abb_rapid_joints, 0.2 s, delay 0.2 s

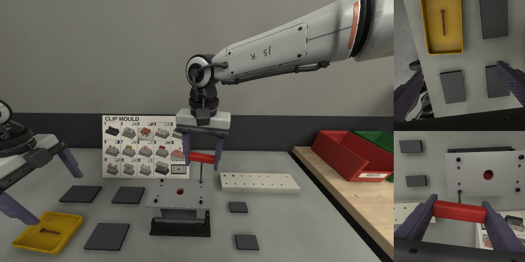R joints 134 6 -125 84 -41 73 69, 455 -19 234, 0 0 -100, 22 97 0, 75. L joints 102 77 -90 109 -83 101 -60, 395 397 177, 0 0 -100, 100 -4 0, 128. Torso joints 394. Base. Camera 160 -1 527, 86 -1 -51, -1 -100 0
T_ROB_R: MoveAbsJ [133.9,5.6,-125.5,83.9,-40.7,73.0,69.0], vmax, fine, tool0;
T_ROB_R: g_MoveTo 75.4;
T_ROB_L: MoveAbsJ [102.5,77.4,-89.8,109.4,-83.3,100.5,-59.6], vmax, fine, tool0;
T_ROB_L: g_MoveTo 127.9;
Set_torso [394.0];
Set_base [0.0,0.0,0.0];

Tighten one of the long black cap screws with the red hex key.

T_ROB_R: MoveAbsJ [136.7,3.8,-129.1,84.2,-36.4,71.1,99.2], vmax, fine, tool0;
T_ROB_R: g_MoveTo 65.5;
T_ROB_L: MoveAbsJ [102.6,77.5,-89.7,109.5,-83.2,100.6,-59.6], vmax, fine, tool0;
Set_base [0.0,-0.2,0.0];
